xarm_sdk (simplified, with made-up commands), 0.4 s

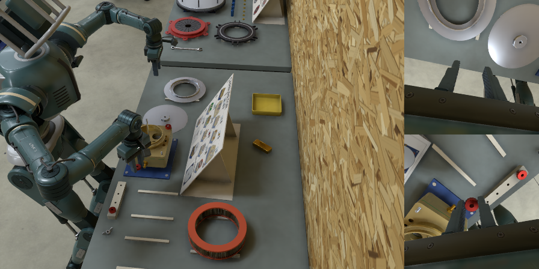R 405 -195 960, 0 0 -100, -55 -83 0, 24. L 373 361 982, 0 0 -100, 0 -100 0, 43. Base. Camera 743 -1135 2019, -8 72 -68, 99 10 -1
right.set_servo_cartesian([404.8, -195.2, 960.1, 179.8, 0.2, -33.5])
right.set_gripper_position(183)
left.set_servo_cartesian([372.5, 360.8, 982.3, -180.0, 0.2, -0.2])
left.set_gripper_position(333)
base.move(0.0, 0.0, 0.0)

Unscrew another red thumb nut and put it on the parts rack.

right.set_servo_cartesian([382.8, -215.2, 944.1, 179.9, 0.1, -49.6])
right.set_gripper_position(1)
left.set_servo_cartesian([372.5, 360.7, 982.4, -180.0, 0.2, -0.2])
base.move(0.1, 0.0, 0.0)
